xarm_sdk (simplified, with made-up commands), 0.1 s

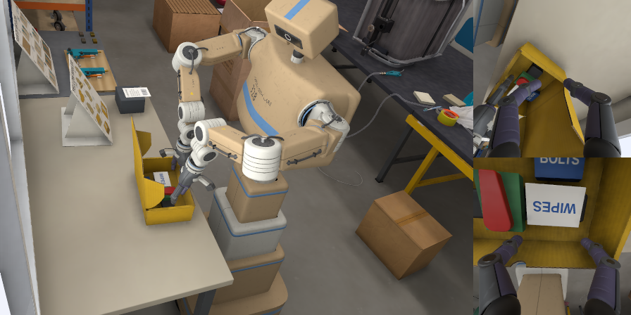R 342 -48 846, 6 -1 -100, -5 -100 1, 98, tips 0 -58 146, 0 57 147. L 402 152 961, 16 -15 -97, 75 66 2, 36, tips 0 27 146, 0 -26 147. Base. Camera 772 1043 1942, -41 -67 -62, -91 36 21
right.set_servo_cartesian([341.5, -47.9, 846.1, 179.6, -3.7, -2.7])
right.set_gripper_position(662)
right.move_thumb(0.0, -57.8, 145.8)
right.move_index(0.0, 57.0, 146.8)
left.set_servo_cartesian([402.0, 152.1, 961.5, 178.9, 12.8, 131.3])
left.set_gripper_position(245)
left.move_thumb(0.0, 27.0, 146.0)
left.move_index(0.0, -26.0, 146.9)
base.move(0.0, 0.0, 0.0)

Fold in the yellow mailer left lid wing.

right.set_servo_cartesian([341.0, -47.4, 820.1, 179.9, -4.1, -2.7])
right.set_gripper_position(666)
right.move_thumb(0.0, -58.6, 145.9)
left.set_servo_cartesian([418.6, 145.6, 957.4, 178.9, 12.4, 131.3])
left.set_gripper_position(250)
left.move_thumb(0.0, 27.3, 146.1)
left.move_index(0.0, -26.6, 147.1)
